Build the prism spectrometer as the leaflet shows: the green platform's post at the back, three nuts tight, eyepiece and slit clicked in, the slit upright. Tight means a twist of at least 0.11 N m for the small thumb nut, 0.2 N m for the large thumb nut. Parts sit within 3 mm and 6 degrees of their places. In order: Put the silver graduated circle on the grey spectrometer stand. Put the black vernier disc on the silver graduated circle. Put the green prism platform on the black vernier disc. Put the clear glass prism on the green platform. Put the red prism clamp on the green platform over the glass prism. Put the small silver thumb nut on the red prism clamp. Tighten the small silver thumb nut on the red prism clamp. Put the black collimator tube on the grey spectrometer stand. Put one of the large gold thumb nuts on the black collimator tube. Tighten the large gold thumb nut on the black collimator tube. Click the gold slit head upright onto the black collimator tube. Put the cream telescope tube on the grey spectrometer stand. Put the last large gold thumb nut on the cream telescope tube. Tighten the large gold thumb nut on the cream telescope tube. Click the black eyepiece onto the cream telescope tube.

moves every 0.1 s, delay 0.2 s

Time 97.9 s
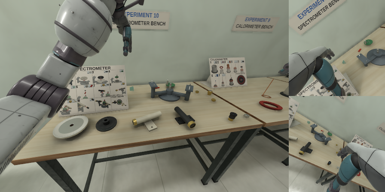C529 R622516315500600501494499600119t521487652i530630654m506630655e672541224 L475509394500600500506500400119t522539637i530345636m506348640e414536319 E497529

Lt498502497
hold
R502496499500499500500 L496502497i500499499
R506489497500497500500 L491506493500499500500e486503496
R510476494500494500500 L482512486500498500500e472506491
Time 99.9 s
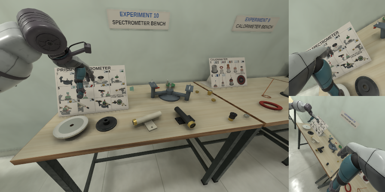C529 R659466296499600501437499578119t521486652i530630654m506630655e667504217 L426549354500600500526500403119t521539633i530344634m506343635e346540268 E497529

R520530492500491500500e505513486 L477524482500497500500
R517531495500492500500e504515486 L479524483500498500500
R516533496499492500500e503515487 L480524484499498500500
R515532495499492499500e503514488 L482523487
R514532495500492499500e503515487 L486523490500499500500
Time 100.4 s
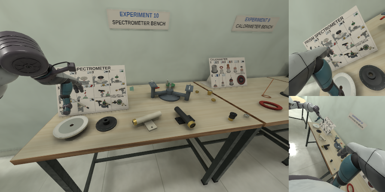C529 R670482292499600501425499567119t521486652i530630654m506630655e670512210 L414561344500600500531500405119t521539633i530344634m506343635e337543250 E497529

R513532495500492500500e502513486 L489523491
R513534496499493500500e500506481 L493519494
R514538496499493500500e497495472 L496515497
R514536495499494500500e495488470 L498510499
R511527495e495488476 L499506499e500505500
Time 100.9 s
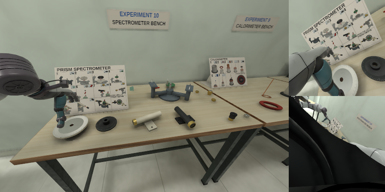C529 R677501290500600501417499555119t521486652i530630654m506630655e670516200 L409572340500600500531500405119t521539633i530344634m506343635e333545240 E497529

R507516497500499499500e497494487
R503507500
R500502501500500500500
hold
hold
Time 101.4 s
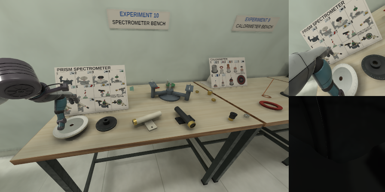C529 R681509288500600500415500553119t521486652i530630654m506630655e669513193 L409574340500600500531500405119t521539633i530344634m506343635e333547240 E497529

L499505498
L497512496
R500500500 L496519495
L495524494
L497526496
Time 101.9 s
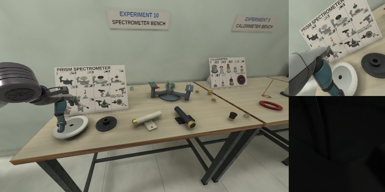C529 R681509288500600500415500553119t521486652i530630654m506630655e669513193 L408578339500600500531500405119t521539633i530344634m506343635e332547237 E497529

L499523499
L500518500
L500512500
hold
hold
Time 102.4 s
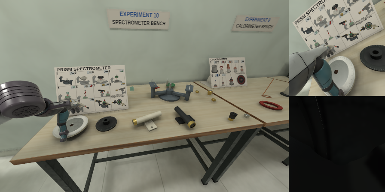C529 R681509288500600500415500553119t521486652i530630654m506630655e669513193 L407589338500600500531500405119t521539633i530344634m506343635e332549233 E497529

Lt500500501i500502502m500502502
L500500500t500497505i500506505m500506505
Lt500493508i500509508m500509508
Lt500490508i500510509m500511509
Lt501489507i500511509m500511509
Li500511508m500511508
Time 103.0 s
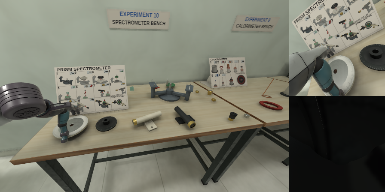C529 R681509288500600500415500553119t521486652i530630654m506630655e669513193 L407589338500600500531500405119t521535639i530351640m506350641e332550233 E497529

Lt500496503i500508505
Lt500508496i500503501m500506503
Lt500499500i500511504m500504500
Lt501485505i499518505m500508500
Lt501472510i499525506m500512501
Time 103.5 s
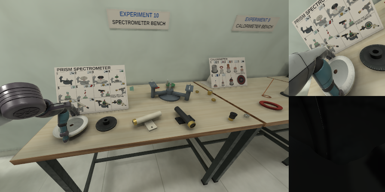C529 R681509288500600500415500553119t521486652i530630654m506630655e669513193 L407589338500600500531500405119t522531643i530360648m506362651e332550233 E497529

hold
Lt501469508i499527507m500514503
Lt500468508m501513503
hold
Lt498470508
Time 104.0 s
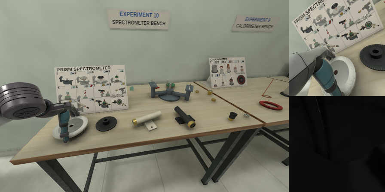C529 R681509288500600500415500553119t521486652i530630654m506630655e669513193 L407589338500600500531500405119t523527645i530365650m505365651e332550233 E497529

L500497501
L500490501
L501476500
L501463499e503490509
L501453499t498472507i499526506e503486511
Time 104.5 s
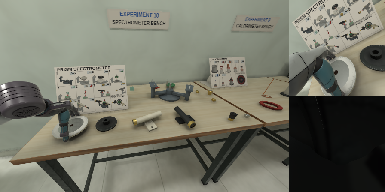C529 R681509288500600500415500553119t521486652i530630654m506630655e669513193 L407587338500600500531500405119t522527645i530365650m505365651e332549234 E497529

L501452499
L500463500t498474506i499525506m501512502
L499477501
L499489501t498475506
Lt497476506
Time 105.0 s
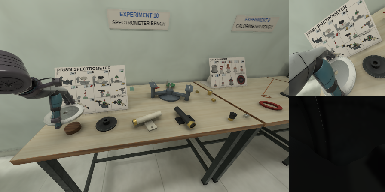C529 R681509288500600500415500553119t521486652i530630654m506630655e669513193 L407566338500600500531500405119t522526646i531364650m505365651e333544239 E497529

Lt497477506
hold
L500498500
R500498499 L500496500
R500493499e502499503 L500491500e502500504
R500488499e503497504 L500487499t498478505i499525506e503499504
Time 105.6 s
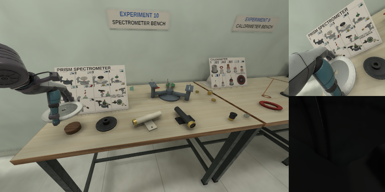C529 R681509288500600500415500553119t521486652i530630654m506630655e669513193 L407564338500600500531500405119t522526646i531364650m506365651e333544239 E497529

R501485499e503492503 L500483499e503494504
R501482499e502489504 L500480499e503491504
R500477499e503489507 L500476500e504491506
R500475500e503488508 L500474500t498477506i498527507m501514502e504489506
R500476500e502485506 L501475500e504485505
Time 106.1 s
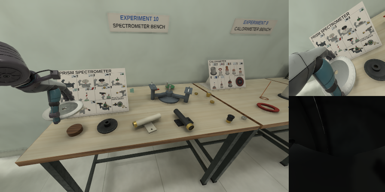C529 R681508290500600500415500553119t521486652i530630654m506630655e670517198 L407563340500600500531500405119t522526646i531364650m506364651e334548243 E497529

R500479500e502485504 L501478500e503485503
R500480500e501485502 L500479499500499501500e503485502
R500478499501500500500e501484503 L500476499e503483502
R500477499e501484504 L500476500500500500500t498479505i498526506m501513502e503484502
R500479500e501484504 L500477500e502485501
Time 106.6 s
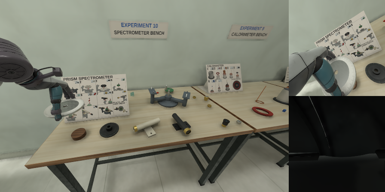C529 R680507293500600500415500553119t521486652i530630654m506630655e671520203 L407562342500600500532500405119t522526646i531364650m506365652e336552247 E497529

R500481500e501485503 L500479500t498480505i498525506e502485501
R500481500e501485503 L500479500e502484500
R501479499e501483503 L500477500t498481505e502482500
R500477499e501482504 L500475499e502481500
R500476499e501483505 L501475499501500500500i498524506e503482501
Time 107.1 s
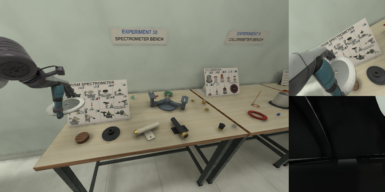C529 R680507295500600501415499553119t521486652i530630654m506630655e672523208 L406562345500600500532500405119t522526646i530364650m506365652e337555250 E497529

R500479500e501483503 L501477500t498482505e502482500
R500481500e501483502 L500479500e502482500
R500481499e501483501 L500479499e503483500
R501479498e501481500 L500477499e503481499
R501476498501500500500e501477499 L500474500e503479499
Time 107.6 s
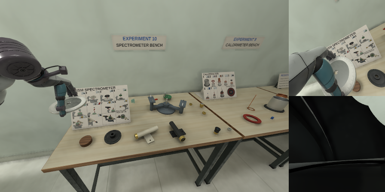C529 R680508299500600501415499553119t521486652i530630654m506630655e672526213 L406562349500600501532501405119t522526645i530364650m506365652e338557254 E497529

R500477499e501478499 L500475499e503479499
R500479500e501479499 L501478499e503480498
R500480500e501479499 L500479500t498483504m502512502e503480497
R500480500e501479498 L500478500e504481497
R500479499e501478499 L500478499e505481497
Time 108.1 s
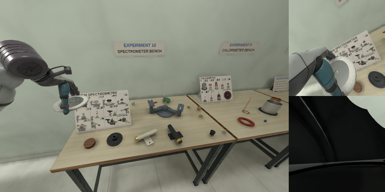C529 R680510304500600502415499553119t521486652i530630654m506630655e672529219 L406564355500600501532501405119t522526645i530364650m506365652e339560259 E497529

R500479499e500479499 L501478499e505481496
R500477499502500500500e500474494 L501482500e506482495
R501477498e500474491 L500486500t498482505i498526506m501514502e506484493
R501490501500500499500e500478492 L500491500e506488494
R500504506497500499500e500485495 L500498500499500500500e505497497
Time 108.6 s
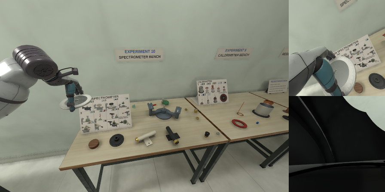C529 R679512313500600503415498552119t521486652i530630654m506630655e671530226 L406568364500600501532501405119t522526645i530364650m506364652e341565266 E497529

R500507507e499492499 L501503501e504505501
Re500497500 L500500502
hold
Lt499482505i498524506m501512502
R500498497 L500496498500500500500
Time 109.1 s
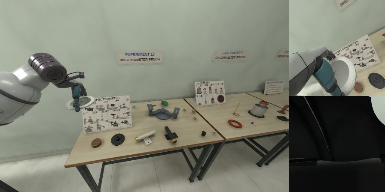C529 R679518320500600500415501552119t521486652i530630654m506630655e671530229 L405573369500600500532500405119t522527645i530365651m506365652e343570270 E497529

Lt499483505i498523506
B505498500
Lt498484504i498523506m502511502 B514495500
Lt498485504i498522506 B525491500
B534487500
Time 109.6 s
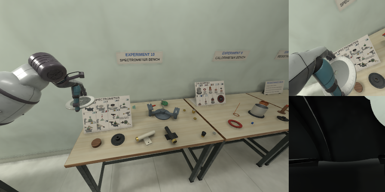C528 R679517320501600501415500553119t521486652i530630654m506630655e672531232 L405572370500600500532500405119t522527645i530364651m506365652e343570273 E497529

Lt498486504 B543484500
L502499504 B550481500
B556479500
B560478500
Lt498487503 B562477500
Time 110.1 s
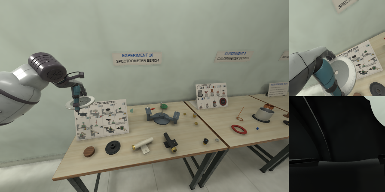C529 R679517320501600500415500553119t521486652i530630654m506630655e672531233 L405572370500600500532500405119t522527645i530364651m506365652e344570274 E497529

B563476501
B562476501
B560477500
B556479500
B550481500
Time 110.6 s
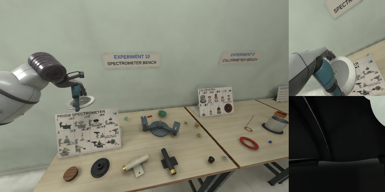C529 R679517320500600500415500552119t521486652i530630654m506630655e672531232 L405573369500600500532500405119t522526645i530364651m506365652e344570273 E497529

B543484500
R499498496500500500500 B535487500
B527490500
B517494500
Lt497487504i498524506
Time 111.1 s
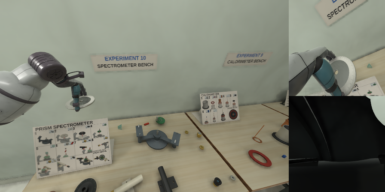C529 R679517320500600500415500552119t521486652i530630654m506630655e671530230 L405573369500600499532500405119t522526645i530364651m506365652e343570270 E497529

hold
hold
hold
hold
hold
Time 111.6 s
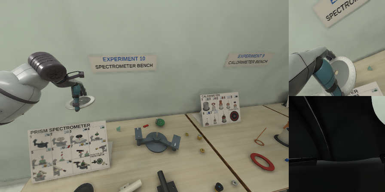C528 R679517320500600500415500552119t521486652i530630654m506630655e671530230 L405572370500600500532500405119t522527645i530365651m506365653e343570271 E497529

Li498522506m501510501
R500499499
hold
Lt497487503i498521505
R499500500 L501499500
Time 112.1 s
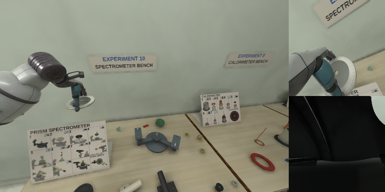C529 R679517320500600500415500552119t521486652i530630654m506630655e671530229 L405572369500600500532500405119t522527645i530365651m506365653e343570270 E497529

R495503507500501500500e500495498 L509502501500501500500t497488503
R490505514500503500500e499486493 L518505502500503500500t497487504i498522506
R481510523500505500500e497482488 L531510502500505500500t498484504i498524506m502512501
R473517529500507500500e498491494 L542516501500507500500t498483505i498525506
R470525533501508500500e501508502 L549519502500508500500
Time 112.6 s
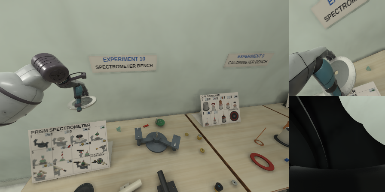C529 R675519324501600500416501555119t521486652i530630654m506630655e670525227 L410574370500600500529500404119t521527645i530364651m506365652e345572274 E497529

R472530534501509501500 L551519503500508500500t498484505
R474535533501509501500 L553521503500508500500
R474538531501509501500 L552523502500509500500
R474538529502508501500 L551522502500509499500
R474539528502508500500 L549521502500508499500t499484504i498523505m501510501
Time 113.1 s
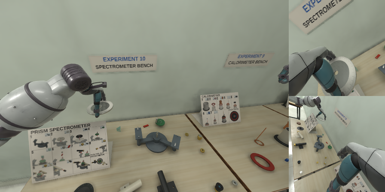C529 R660534341501600498426502567119t521486652i530630654m506630655e671531229 L437586371500600500515500401119t521528645i530365651m506366652e357581286 E497529

R475540527502509500500 L549523502500508499500e525514520
R475542528501509501500 L550523503500509499500t499486504i498522506e526514519
R476542528501509501500 L551523503501509500500t498483505i498524506m501512502e528515519
R476543529501508500500 L551524502500508500500t498481505i498526506e529516518
R475540529502508500500 L550524502500508499500t498482505e529516516
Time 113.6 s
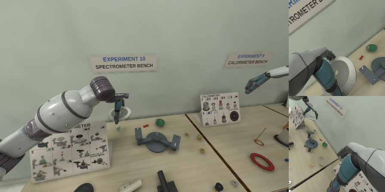C529 R647556356500600499438501578119t521486652i530630654m506630655e672536233 L464599373500600499498499400119t522527645i530364651m506365652e372589298 E497529

R473538529502509500500 L549524502501508499500t498483505i498525506e530515515
R471536530501509500500 L549525502501508499500e530515514
R470533532501508500500 L548524502500508499500
R470527535501508500500 L549525503500509499500t498485504i498523505m502511501
R470521534501508500500 L549526503501509500500t498486504i498522506
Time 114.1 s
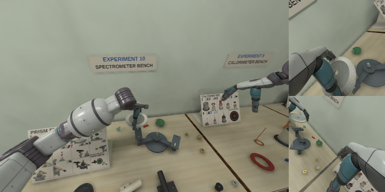C529 R633576372500600499451501587119t521486652i530630654m506630655e669557248 L491613374500600499483499401119t522527645i530365651m506366652e388598307 E497529

R475513527501506499500 L548527502501508500500m502510501
R483506517501504499500 L545528501500508499500t498487503e529512507
R492501507 L539529501500508499500i498522505e524511504
R497500501 L531529501501506499500t497489502i498521505m501510501e520512501
L520524500501504499500t497488503i498522505
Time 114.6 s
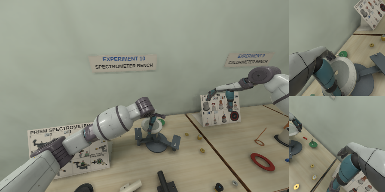C529 R620584385500600499461501592119t521486652i530630654m506630654e663570261 L516628375500600499468499405119t522527645i530364651m506365652e406604311 E497529

L509516500t498485505i498524506m501511502
L502507500t498482505i498526506m502513501
R499500500 Lt498480506i498527506m502513502
Lt498481506i498526506
Lt498482505i498525506m501512502
